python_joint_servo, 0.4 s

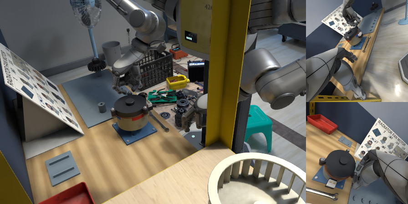R joints 115 35 -100 117 -103 81 -52, 490 -22 109, 0 0 -100, 93 -38 0, 7, tips 17 34 122, 18 68 124, 7 47 80, -11 43 71. L joints 103 96 -126 127 -70 22 153, 428 265 67, 0 0 -100, -56 83 0, 104, tips 9 10 133, 26 -112 134, 7 -112 135, -11 -43 71. Torso joints 661. Base. Camera 901 583 553, -53 -63 -56, -72 69 -8
right.servo_j([2.015, 0.615, -1.751, 2.043, -1.804, 1.421, -0.901])
right.gripper.move(0.007)
right.move_thumb(0.017, 0.034, 0.122)
right.move_index(0.018, 0.068, 0.124)
right.move_middle(0.007, 0.047, 0.080)
right.move_ring(-0.011, 0.043, 0.071)
left.servo_j([1.799, 1.683, -2.203, 2.225, -1.230, 0.388, 2.665])
left.gripper.move(0.104)
left.move_thumb(0.009, 0.010, 0.133)
left.move_index(0.026, -0.112, 0.134)
left.move_middle(0.007, -0.112, 0.135)
left.move_ring(-0.011, -0.043, 0.071)
torso.move(0.661)
base.move(0.000, 0.000, 0.000)

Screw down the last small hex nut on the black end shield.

right.servo_j([2.000, 0.699, -1.746, 2.120, -1.920, 1.286, -1.110])
right.move_index(0.018, 0.067, 0.123)
right.move_middle(0.006, 0.047, 0.080)
right.move_ring(-0.011, 0.044, 0.071)
left.gripper.move(0.103)
left.move_thumb(0.008, 0.010, 0.133)
left.move_middle(0.007, -0.113, 0.135)
